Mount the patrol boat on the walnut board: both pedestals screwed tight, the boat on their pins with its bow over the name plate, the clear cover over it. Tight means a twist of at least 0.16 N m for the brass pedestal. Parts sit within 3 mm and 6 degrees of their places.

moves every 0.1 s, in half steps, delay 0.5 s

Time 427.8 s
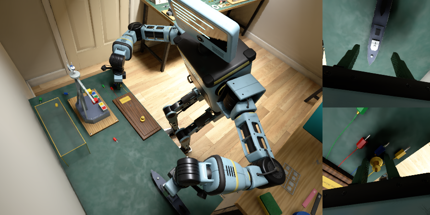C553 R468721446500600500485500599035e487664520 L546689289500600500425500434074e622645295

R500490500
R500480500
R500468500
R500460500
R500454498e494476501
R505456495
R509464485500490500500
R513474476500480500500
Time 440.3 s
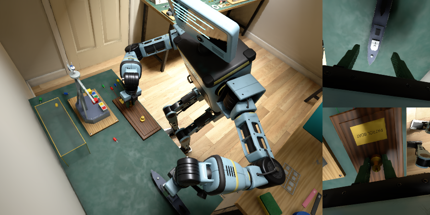C553 R491714406500600500578500563027e488677481 L546689289500600500425500434074e622645295

hold
hold
R500500500500490500500
R500500500500454500500
R500500500500420500500
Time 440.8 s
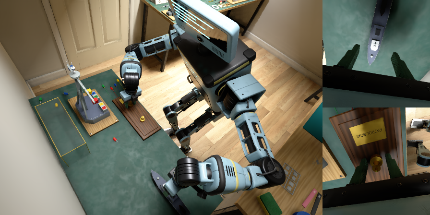C553 R491714406500600500579500562042e488677481 L546689289500600500425500434074e622645295

R500500500500406500500
R500500500500402500500
R502500500500400500500
R502500498500402500500
R500500500500402500500
R500500500500402500500
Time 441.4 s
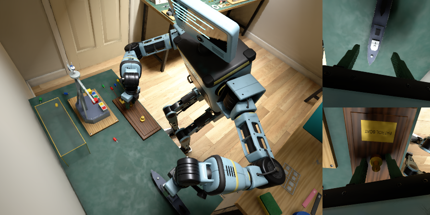C553 R491714406500600500547500588042e488676482 L546689289500600500425500434074e622645295

R500500500500404500500
R500500500500404500500
R500500500500402500500
R498500500500402500500
R498500500500400500500
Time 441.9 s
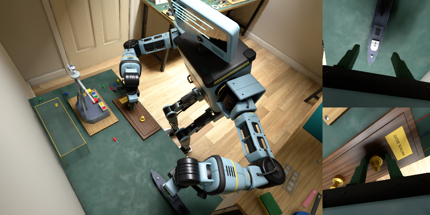C553 R491715406500600500456500590042e486672482 L546689289500600500425500434074e622645295

R500500500500402500500
R500498500500404500500
R500500500500402500500
R500500500500416500500
R502500500500458500500
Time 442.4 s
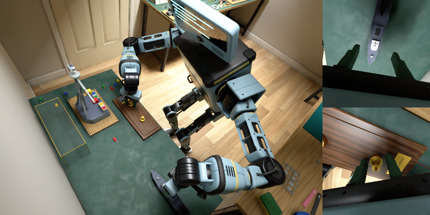C553 R491714406500600500402500518042e484668483 L546689289500600500425500434074e622645295

R502500500500488500500
R500500500
hold
hold
R500500498500500500494
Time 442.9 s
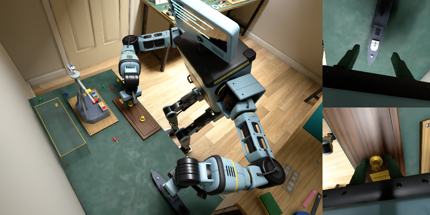C553 R491714406500600500420500439042e484665483 L546689289500600500425500434074e622645295

hold
R500500500500500500494
hold
R500500500500500500494
hold
R500500500500500500494
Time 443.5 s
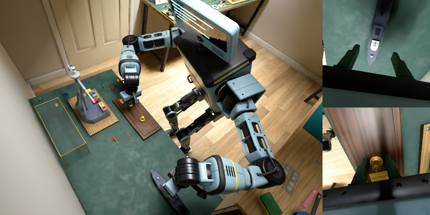C553 R491714406500600500422500438036e484665483 L546689289500600500425500434074e622645295

hold
hold
hold
hold
hold
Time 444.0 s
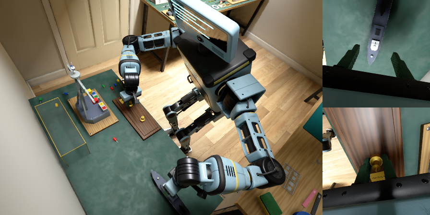C553 R491714406500600500422500438027e484665482 L546689289500600500425500434074e622645295

hold
R500500500500512500500
R500500500500544500500
R500500500500568500500
R500500500500576500500
R500500500500578500500
R500500500500578500500
R500500500500578500500
R500500500500578500500
R500500500500578500500
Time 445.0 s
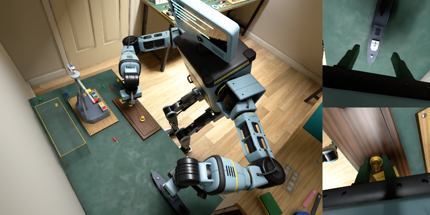C553 R491714406500600500407500463027e484666483 L546689289500600500425500434074e622645295

R500500500500578500500
R500500500500578500500
R500500500500578500500
R500500500500578500500
R500500500500580500500
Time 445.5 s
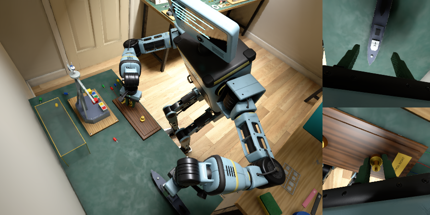C553 R491714406500600500407500536027e485671482 L546689289500600500425500434074e622645295

R500500500500578498500
R500500500500578500500
R500500500500578500500
R500500500500578500500
R500500500500578500500
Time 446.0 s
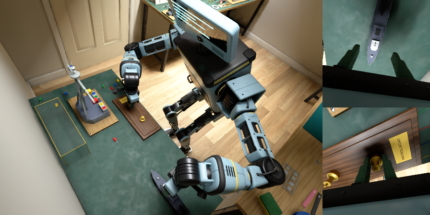C553 R491715406500600500456500590027e488676482 L546689289500600500425500434074e622645295

R500500500500578500500
R500500500500578500500
R500500500500564500500
R500500500500534500500
R500500500500510500500
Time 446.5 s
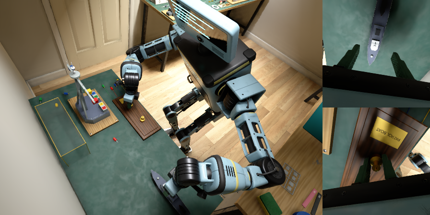C553 R491715406500600500522500598027e491682480 L546689289500600500425500434074e622645295

hold
hold
R500500500500500500515
hold
hold
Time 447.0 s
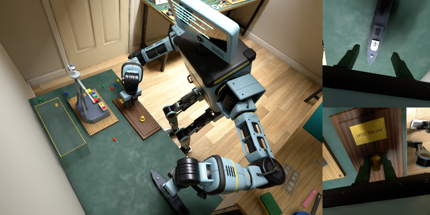C553 R491715406500600500577500563027e494687478 L546689289500600500425500434074e622645295

hold
hold
hold
R500500500500484500500
R500500500500446500500
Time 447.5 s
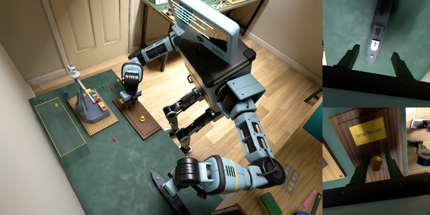C553 R491715406500600500579500562042e494687478 L546689289500600500425500434074e622645295

R500500500500416500500
R500500500500404500500
R500500500500402500500
R500500500500404500500
R500500500500402500500
R500500500500402500500
R500500500500402500500
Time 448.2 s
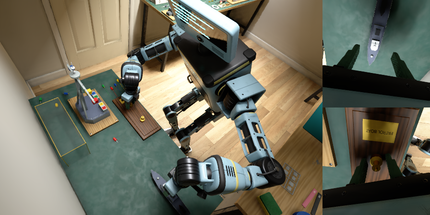C553 R491715406500600500543500590042e492684479 L546689289500600500425500434074e622645295

R500500500500402498500
R500498500500402500500
R500500500500402500500
R500500500500402500500
R500500500500402500500
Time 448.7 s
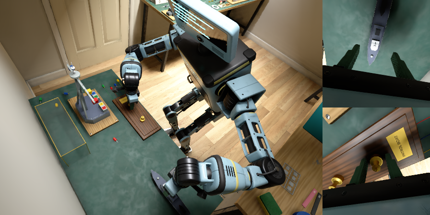C553 R491715406500600500453500588042e489679481 L546689289500600500425500434074e622645295

R500498500500402500500
R500500502500402500500
R500500500500404500500
R500500500500424500500
R500500500500464500500
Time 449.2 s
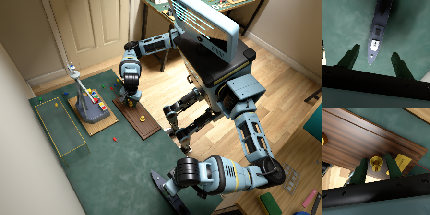C553 R491715406501600500401501515042e487674482 L546689289500600500425500434074e622645295

hold
hold
hold
hold
R500500500500500500494
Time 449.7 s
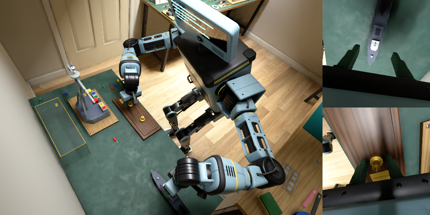C553 R491715406500600500421501439042e485670482 L546689289500600500425500434074e622645295

hold
R500500500500500500494
hold
R500500500500500500494
hold
R500500500500500500494
hold
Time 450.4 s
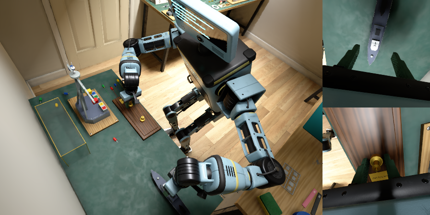C553 R491715406500600500421500438030e485670482 L546689289500600500425500434074e622645295

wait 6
R500500500500518500500
R500500500500550500500
R500500500500570500500
R500500500500578500500
R500500500500578500500
R500500500500578500500
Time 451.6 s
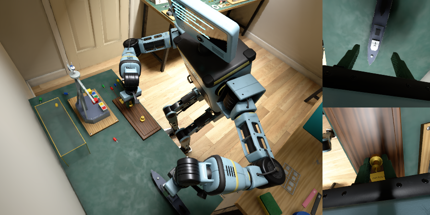C553 R491715406500600500420500440027e485670482 L546689289500600500425500434074e622645295

R500500500500578500500
R500500500500578500500
R500500500500578500500
R500500500500578500500
R500500500500578500500
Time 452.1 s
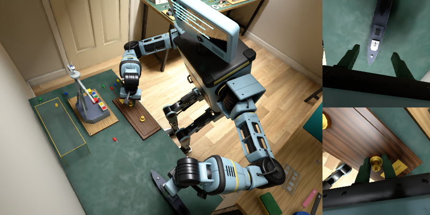C553 R491715406500600500400500503027e487673482 L546689289500600500425500434074e622645295

R500500500500578500500
R500500500500578500500
R500500500500578500500
R500500500500578500500
R500500500500578500500
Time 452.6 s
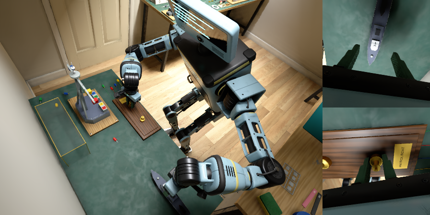C553 R491715406500600500429500570027e489679481 L546689289500600500425500434074e622645295

R500500500500578500500
R500500500500578500500
R500500500500578500500
R500500500500578500500
R500500500500578500500
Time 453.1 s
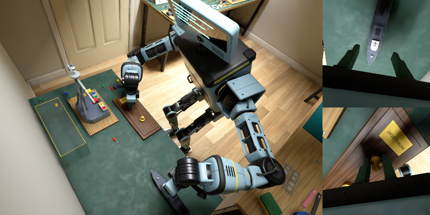C553 R491715406500600500495500600027e493685479 L546689289500600500425500434074e622645295

R500500500500560500500
R500500500500528500500
R500500500500508500500
hold
hold
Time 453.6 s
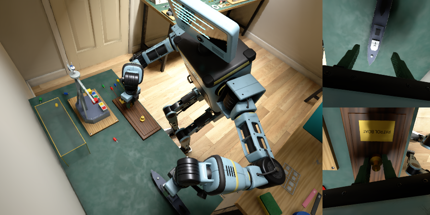C553 R491715406500600500559500581027e496690477 L546689289500600500425500434074e622645295

R500500500500500500515
hold
hold
hold
hold
hold
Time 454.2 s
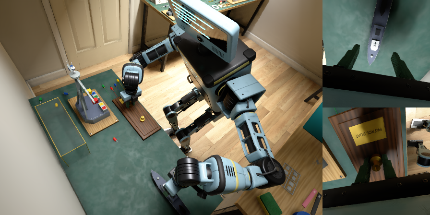C553 R491715406500600500579500562027e496690477 L546689289500600500425500434074e622645295

R500500500500478500500
R500500500500438500500
R500500500500410500500
R500500500500404500500
R500500500500402500500
R500500500500402500500
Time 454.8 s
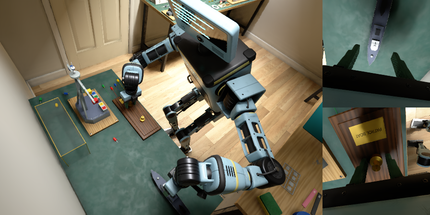C553 R491715406500600500578500563042e496690477 L546689289500600500425500434074e622645295

R500500500500402498500
R500498500500404500500
R500500500500404500500
R500500500500402500500
R500500500500402500500
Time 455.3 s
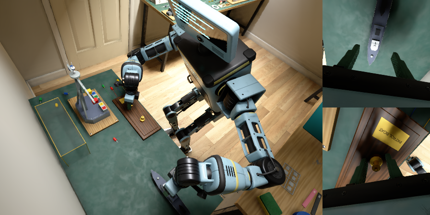C553 R491715406500600500503500600042e492685479 L546689289500600500425500434074e622645295

R500500500500402498500
R500500500500402500500
R500500500500402500500
R500498500500402500500
R500500500500402500500
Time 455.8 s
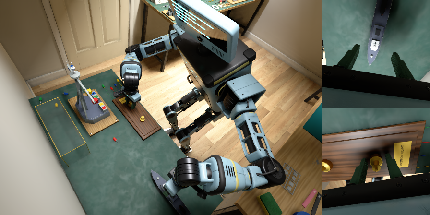C553 R491715406500600500422500563042e489679481 L546689289500600500425500434074e622645295

R500500500500404500500
R500500500500432500500
R500500500500472500500
hold
hold
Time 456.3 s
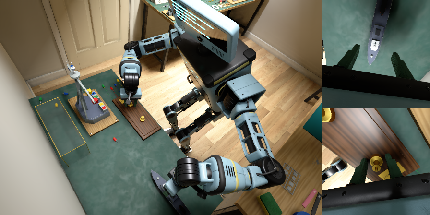C553 R491715406500600500403500474042e487674482 L546689289500600500425500434074e622645295

hold
R500500500500500500494
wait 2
R500500500500500500494
hold
R500500500500500500494
